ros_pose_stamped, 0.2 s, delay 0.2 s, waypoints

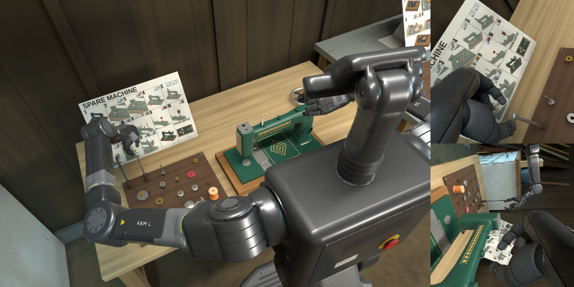R 400 -212 281, 66 32 -68, -27 95 18, 10, tips 15 29 124, 15 64 125, 6 43 75, -10 40 66, -22 39 59. L 571 386 203, 0 0 -100, -82 57 0, 15, tips 15 -26 125, 15 -68 126, 7 -44 74, -10 -40 66, -21 -39 59. Base. Camera -245 318 1036, 64 -18 -75, -36 -93 -8
right_pose: {position: {x: 0.3997, y: -0.2118, z: 0.2808}, orientation: {x: -0.091, y: 0.912, z: 0.138, w: 0.375}}
right_gripper: {position: 0.0097}
right_thumb: {thumb_x: 0.0148, thumb_y: 0.0292, thumb_z: 0.1244}
right_index: {index_x: 0.0153, index_y: 0.0645, index_z: 0.1253}
right_middle: {middle_x: 0.0063, middle_y: 0.0434, middle_z: 0.0746}
right_ring: {ring_x: -0.0098, ring_y: 0.0399, ring_z: 0.0658}
right_little: {little_x: -0.0217, little_y: 0.0393, little_z: 0.0593}
left_pose: {position: {x: 0.5712, y: 0.3862, z: 0.2028}, orientation: {x: 0.463, y: -0.886, z: 0.000, w: 0.001}}
left_gripper: {position: 0.0152}
left_thumb: {thumb_x: 0.0154, thumb_y: -0.0259, thumb_z: 0.1246}
left_index: {index_x: 0.0152, index_y: -0.0685, index_z: 0.1256}
left_middle: {middle_x: 0.0066, middle_y: -0.0437, middle_z: 0.0745}
left_ring: {ring_x: -0.0100, ring_y: -0.0403, ring_z: 0.0664}
left_little: {little_x: -0.0212, little_y: -0.0386, little_z: 0.0591}
base: {forward: 0.0000, left: 0.0000, turn_left: 0.000}

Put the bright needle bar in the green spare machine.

right_pose: {position: {x: 0.3994, y: -0.2117, z: 0.2810}, orientation: {x: -0.090, y: 0.914, z: 0.136, w: 0.371}}
right_gripper: {position: 0.0108}
right_thumb: {thumb_x: 0.0147, thumb_y: 0.0296, thumb_z: 0.1244}
right_index: {index_x: 0.0148, index_y: 0.0652, index_z: 0.1259}
right_middle: {middle_x: 0.0062, middle_y: 0.0433, middle_z: 0.0746}
right_ring: {ring_x: -0.0098, ring_y: 0.0402, ring_z: 0.0651}
right_little: {little_x: -0.0216, little_y: 0.0393, little_z: 0.0594}
left_pose: {position: {x: 0.5719, y: 0.3880, z: 0.1848}, orientation: {x: 0.463, y: -0.886, z: 0.003, w: -0.004}}
left_gripper: {position: 0.0148}
left_thumb: {thumb_x: 0.0155, thumb_y: -0.0265, thumb_z: 0.1247}
left_index: {index_x: 0.0151, index_y: -0.0687, index_z: 0.1256}
left_middle: {middle_x: 0.0063, middle_y: -0.0437, middle_z: 0.0745}
left_ring: {ring_x: -0.0101, ring_y: -0.0403, ring_z: 0.0657}
left_little: {little_x: -0.0211, little_y: -0.0386, little_z: 0.0589}
